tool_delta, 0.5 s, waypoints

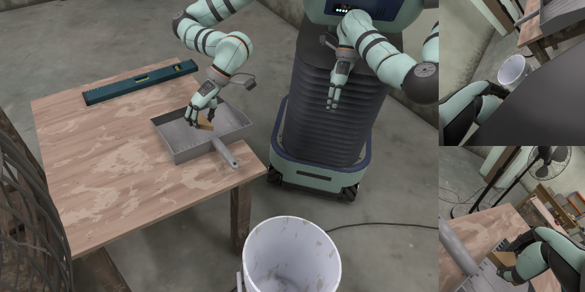R -60 609 645, -6 100 -4, -83 -7 -56, 24, tips 13 20 105, 18 56 105, 3 58 105. L 322 649 788, 3 100 8, 30 -9 95, 81, tips 13 10 103, 18 -89 104, 3 -90 105. Camera 1262, -2 74 68, 100 3 0

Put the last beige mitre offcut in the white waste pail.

R692444506494503463485t500514496i499492498m500494498
